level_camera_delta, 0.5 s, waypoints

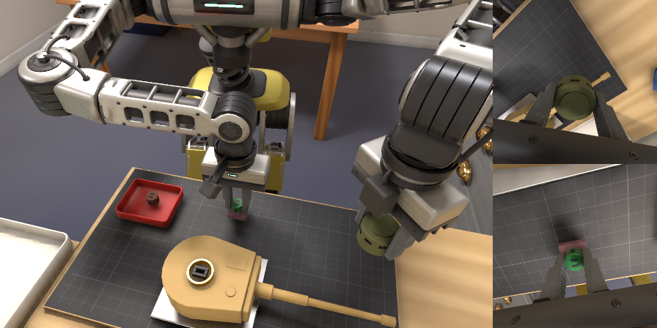R -18 514 394, 0 100 0, -97 0 22, 22. L 173 374 239, 1 100 0, 43 0 -90, 48. Base. Camera 555, 0 72 70, 100 0 0

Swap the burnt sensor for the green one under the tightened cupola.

R500474498500500500478 L500500500500500500490 B500500500
